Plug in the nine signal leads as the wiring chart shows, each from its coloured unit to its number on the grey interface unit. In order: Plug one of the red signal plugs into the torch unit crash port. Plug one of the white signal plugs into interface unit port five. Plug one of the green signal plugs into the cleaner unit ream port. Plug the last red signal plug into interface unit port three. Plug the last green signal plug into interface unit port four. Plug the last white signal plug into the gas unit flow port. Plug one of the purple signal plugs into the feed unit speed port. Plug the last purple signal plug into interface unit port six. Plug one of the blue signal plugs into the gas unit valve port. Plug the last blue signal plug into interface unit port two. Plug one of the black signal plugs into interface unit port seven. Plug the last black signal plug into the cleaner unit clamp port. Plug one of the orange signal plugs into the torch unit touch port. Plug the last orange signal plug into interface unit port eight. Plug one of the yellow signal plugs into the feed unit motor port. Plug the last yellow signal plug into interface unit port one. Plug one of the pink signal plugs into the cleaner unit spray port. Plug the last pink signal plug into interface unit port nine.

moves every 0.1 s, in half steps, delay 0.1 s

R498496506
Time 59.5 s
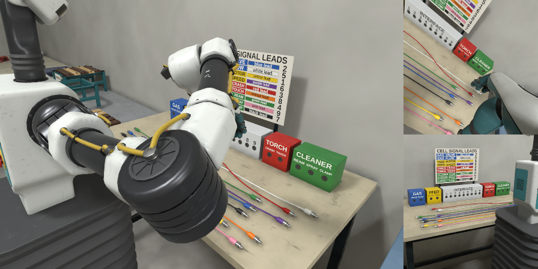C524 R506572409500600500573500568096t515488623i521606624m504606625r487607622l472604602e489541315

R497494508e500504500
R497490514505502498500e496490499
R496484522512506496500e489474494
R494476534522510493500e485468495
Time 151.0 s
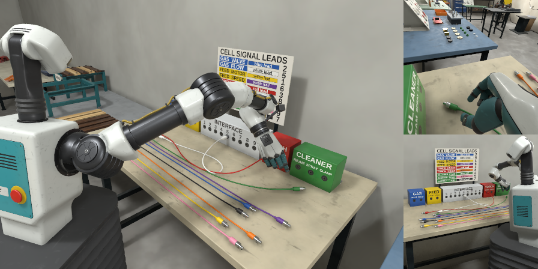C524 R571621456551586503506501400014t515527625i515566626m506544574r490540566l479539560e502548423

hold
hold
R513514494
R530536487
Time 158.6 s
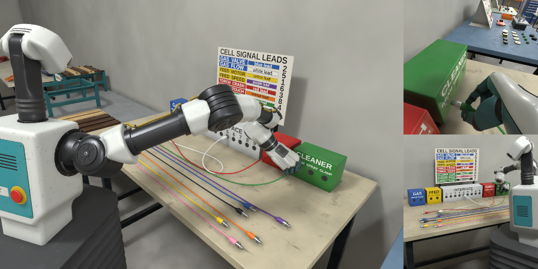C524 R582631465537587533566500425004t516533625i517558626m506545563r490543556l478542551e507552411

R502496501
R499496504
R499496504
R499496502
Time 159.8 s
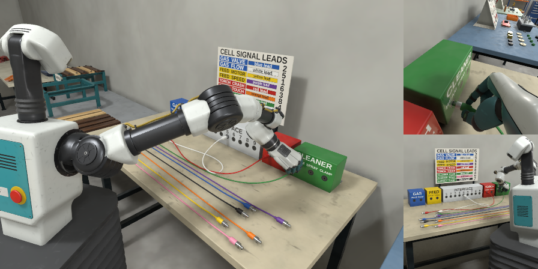C524 R584631467537587534568500426004t516533624i516557626m506545563r490543556l478542551e507552413

Rt504521492i504481492
R495494502501506498500t505533485i506469484m500500501l500500501
R493494508501512498500t507542476i508460474
R495494509i506459472
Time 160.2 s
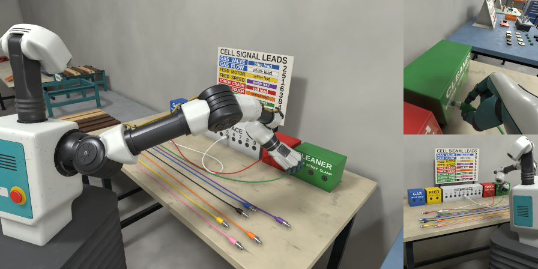C524 R584631467538586533565500424002t516534624i517557626m506545563r490543556l478542551e506552415

R501496503500502500500t507542476m500500499
R508498496500496500500t507540477l501500499
R508500495500494500500
R504500499500500500500
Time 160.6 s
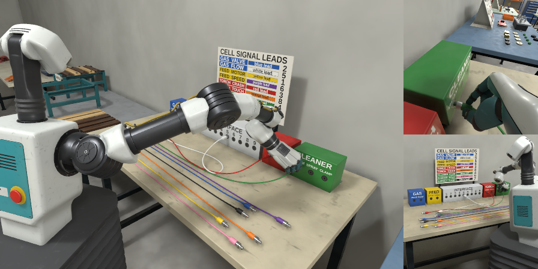C524 R585631467538587533565500424001t515535623i516557625m506545563r490543556l478542551e506552415

R501498504502510501500
R498498510500516500500
R498496512500518500500
R500496511
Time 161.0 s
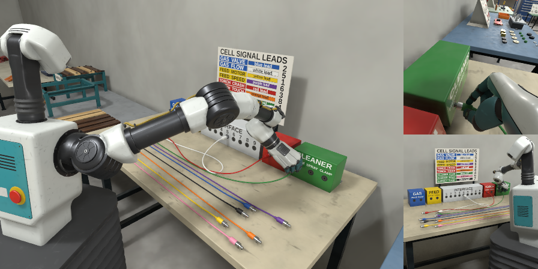C524 R585631468540587529558500419000t513536623i516557625m506545563r490543556l479542551e505553421

R504494506501498498500
R506496502501492498500
R505496504
R502496505
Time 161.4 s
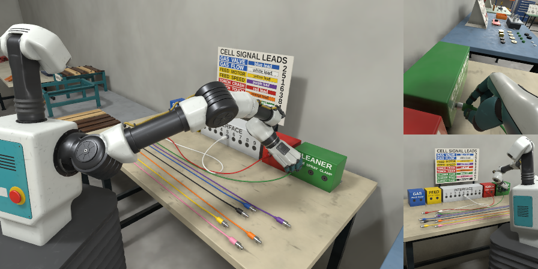C524 R585630468540587530559500419000t513537623i516558625m506545563r490543556l479542551e505553421

Rt512539478i510458473
hold
hold
R505496504502494501500
R509496503502492501500
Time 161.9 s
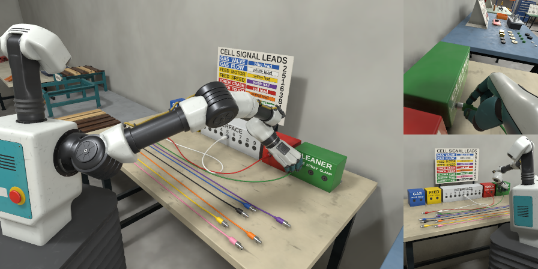C524 R585630468540587530559500420000t513537623i516558625m506545563r490543556l479542551e505553420

R507496505501498498500
R505498510501506498500
R503500514501510498500
R503500516501510498500
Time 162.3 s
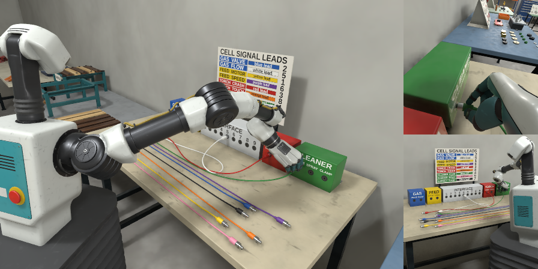C524 R585630468540587530559500419000t512537623i516558625m506545563r490543556l479542551e505553422

R503502510500502500500t513538478
R505502504500492500500
R509502499503488499500
R511502500503488499500
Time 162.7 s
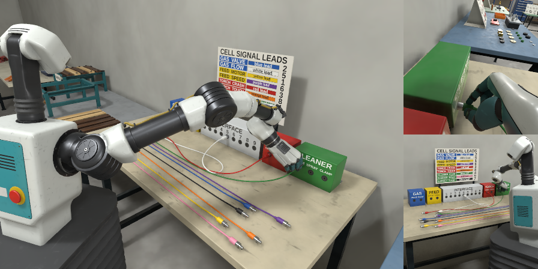C524 R586630469540587529559500419000t513537623i516558625m506545563r490543556l479542551e505553422

R508502503500496500500
R504500508500504500500t513539477i510459473
R504500508501506498500t508539478i510458473
hold
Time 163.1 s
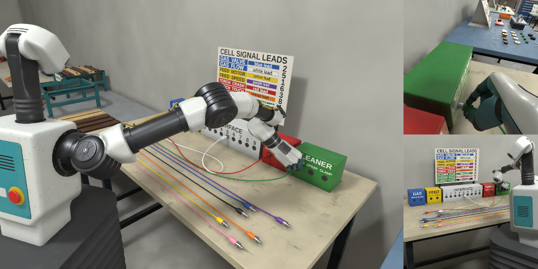C524 R586630469539587530560501420000t513537623i516557625m506545563r490543556l479542551e505553422

hold
hold
hold
R500502500500500500500t505521492i505476490
R499500497t501500500i500499500
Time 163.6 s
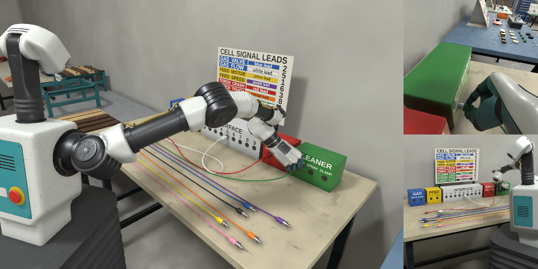C524 R586630469540587530559500419000t511537623i516557625m506545563r490543556l479542551e505553422

R499500497t500498500i500502500
R497496497t500497500i499504500
R494478494t501492500i499509499m500500502r500499502l500499501
R486456486t503491500i499509499m500499507r500500504l500498505
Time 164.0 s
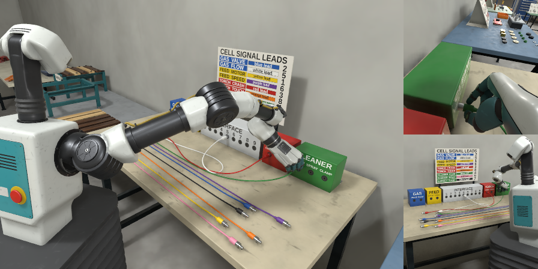C524 R586629469540587530559500420006t511532623i515562626m506545563r490543556l478541551e505552420

R473438473500492500500t504493501i500506500m500499505r500499504l500499504
R460430464500484500500t503498501i500501500m500498505r500497504l501498504
R454414481500476500500m500498504r500497504l501499504
R448400509499468497500r500498504l500499504
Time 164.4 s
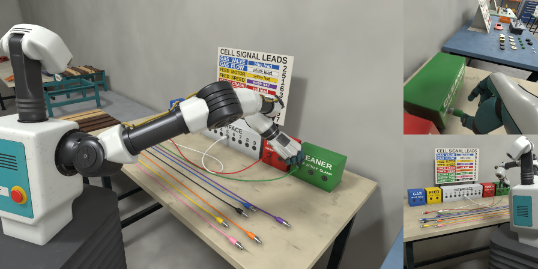C524 R579615464537586534567501426014t515526624i515567625m507542569r490540562l479539556e506548402

R440398548499458497500m500500502r500500502
R427416578499448497500m500501502r500500502
R415466588498444499500l500500501
R407520586500444500500r500500502
